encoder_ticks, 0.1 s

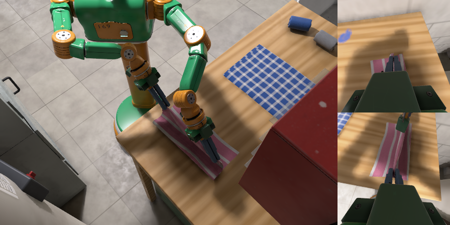R joints 100 -11 -99 87 -115 54 -120, 374 200 971, 41 51 -75, 78 -63 0, 6. L joints 104 38 -118 58 -111 61 -107, 566 374 975, 50 45 -74, 67 -74 0, 2. Torso joints 785. Camera 919 276 1906, -48 -6 -87, -6 100 -3
3185,1923,922,3043,738,2663,685,6,3228,2483,701,2713,782,2737,830,2,785

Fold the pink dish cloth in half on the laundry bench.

3171,1916,909,3044,720,2653,694,0,3218,2494,696,2727,772,2732,850,0,785
